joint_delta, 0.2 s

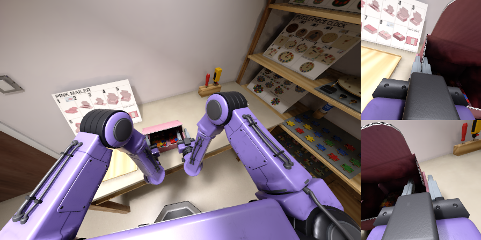R joints 106 -11 18 115 -30 119 -49, 518 -89 111, 99 9 -7, 9 -99 -7, 36. L joints 108 -22 18 112 -3 120 -42, 507 117 108, 98 20 -6, 21 -98 7, 6. Torso joints 781. Base. Camera 126 -13 693, 63 -11 -77, -17 -99 0

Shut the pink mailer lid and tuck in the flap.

R513501498564456560463500 L499500500499500499500498 B500500500
